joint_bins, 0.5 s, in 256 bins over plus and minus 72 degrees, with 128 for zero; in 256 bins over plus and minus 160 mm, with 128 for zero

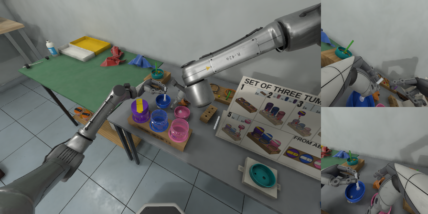R joints 102 47 -110 117 -140 61 -25, 607 -82 134, 25 43 -87, 87 -50 0, 101, tips 9 -8 134, 26 110 136, 7 109 135, -11 44 71. L joints 32 21 -23 90 89 -42 27, 678 -19 121, -23 -95 -21, -96 26 -9, 3, tips 17 -40 134, 26 -60 136, 8 -59 137, -11 -46 60. Torso joints 730. Base. Camera 135 0 607, 66 0 -75, 0 -100 0

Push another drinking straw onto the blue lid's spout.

138 141 129 137 137 123 124 248 128 128 128 128 128 128 128 128 128 128 128 128 131 130 128 129 127 126 142 0 128 128 128 128 128 128 128 127 128 128 128 128 128 128 128 128
